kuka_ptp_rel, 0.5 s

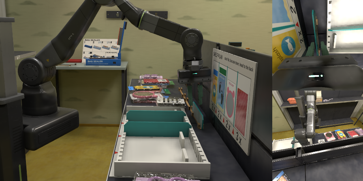R joints 78 51 58 1 65 -101, 134 -653 72, 4 -9 -99, -37 92 -10, 22. Torso joints 479. Base. Camera -909 -870 342, 90 39 -22, 40 -92 0

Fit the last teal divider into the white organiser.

PTP_REL {A1 -0.11, A2 0.89, A3 0.20, A4 0.00, A5 -1.09, A6 0.10}
